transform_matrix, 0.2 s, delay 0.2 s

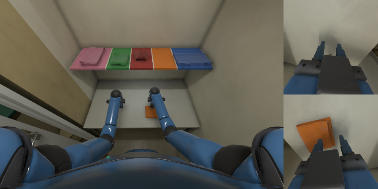R 561 -97 893, 8 0 -100, 100 0 8, 56. L 545 189 909, 17 0 -99, -98 -3 -17, 40. Base. Head 0 54. Camera 103 0 1694, 58 0 -81, 0 -100 0
right matrix: -0.002 0.997 0.077 0.561 1.000 0.002 0.001 -0.097 0.000 0.077 -0.997 0.893; gripper: 0.056
left matrix: 0.030 -0.985 0.171 0.545 -1.000 -0.029 0.003 0.189 0.002 -0.171 -0.985 0.909; gripper: 0.040
base: 0.000 0.000 0.000
head: 0.001 0.948

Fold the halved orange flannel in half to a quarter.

right matrix: -0.002 0.996 0.095 0.543 1.000 0.003 -0.008 -0.088 -0.008 0.095 -0.995 0.908; gripper: 0.060
left matrix: 0.030 -0.985 0.171 0.545 -1.000 -0.030 0.003 0.189 0.002 -0.171 -0.985 0.909
